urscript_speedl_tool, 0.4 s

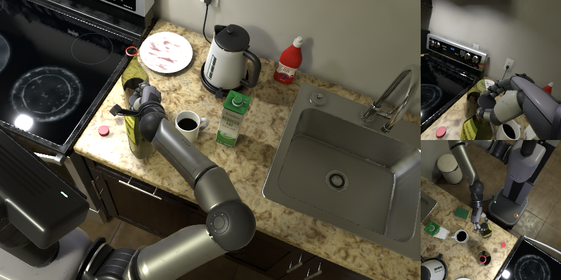R -115 888 587, -50 80 32, 36 -15 92, 28, tips 14 18 104, 20 56 105, 4 61 105, -8 35 48. Camera 2091, 8 88 47, 100 -9 0

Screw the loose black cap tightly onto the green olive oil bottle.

speedl(in_tool([-0.011, 0.001, 0.015, -0.06, -0.03, 0.09]), a=5)
rq_move(214)
set_thumb([-0.001, -0.002, 0.002])
set_index([0.000, 0.000, 0.000])
set_middle([0.001, -0.003, -0.001])
set_ring([0.000, 0.002, -0.002])
